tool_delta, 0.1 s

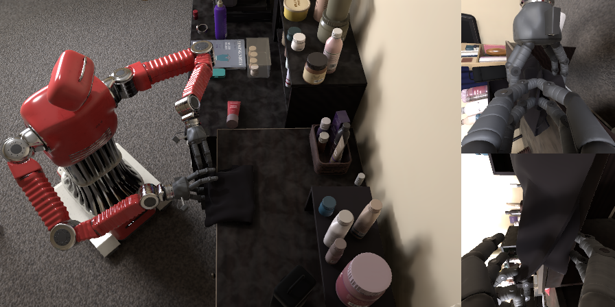R -75 1297 740, 96 9 27, -8 100 -3, 109, tips 18 -62 147, 18 62 147, -18 63 147, -18 -62 147. L -102 1258 796, 28 50 -82, -15 87 47, 0, tips 19 3 147, 18 -6 148, -18 -9 148, -18 6 148. Camera 1300, 0 83 56, 100 0 0

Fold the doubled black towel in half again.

R500495500500500500495t500502500i500497500m500497500r500503500 L500500500t500475484i500538473m500540474r500462473
